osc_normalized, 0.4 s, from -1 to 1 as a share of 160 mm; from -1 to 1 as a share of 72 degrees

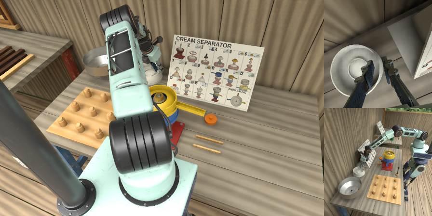R 705 279 69, 37 -7 -93, -19 -98 0, 24. Base. Camera -175 -155 815, 61 30 -73, 37 -92 -7

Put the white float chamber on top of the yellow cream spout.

[-0.002, -0.004, -0.119, 0.000, 0.000, 0.000, 0.66, 0.000, 0.000, 0.000]
